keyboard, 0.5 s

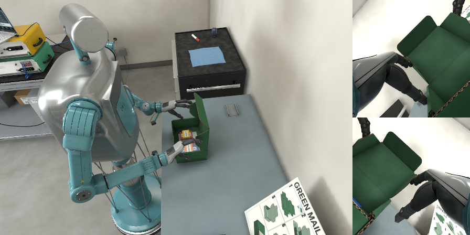R 1 856 639, 83 52 22, 48 -85 23, 96, tips 15 -12 123, 21 96 126, 4 106 126. L -26 856 904, 85 52 -3, -52 85 12, 96, tips 15 12 123, 21 -95 126, 4 -106 126. Base. Camera 988, -7 70 71, 100 9 0

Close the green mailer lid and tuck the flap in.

R> a13 r1 w13 e1 index -1 -2 1 L> index -1 2 0
